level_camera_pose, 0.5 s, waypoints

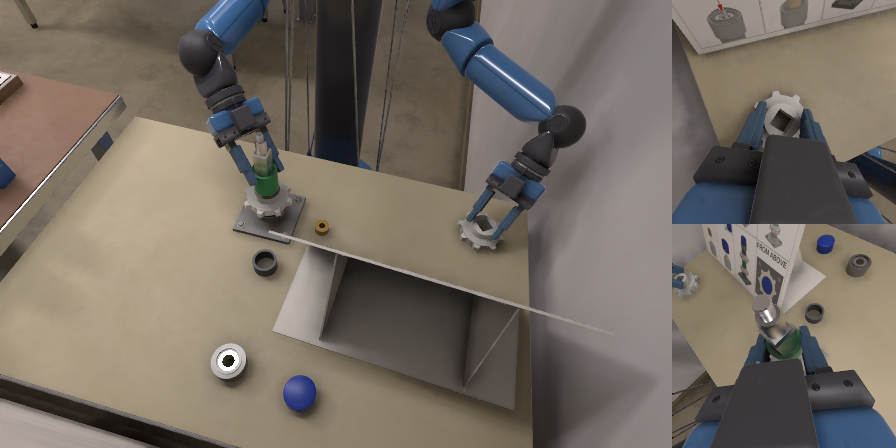R -99 553 480, 48 64 -60, -79 0 -62, 44. L 338 650 447, -42 80 -43, -71 0 70, 49. Base. Camera 689, 5 83 56, 100 -6 0
R475638370548564440421500438044 L585663362458580457429500570049 B500500500

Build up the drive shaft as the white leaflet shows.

R475641370547564440421500438066 L585663362458580457429500570039
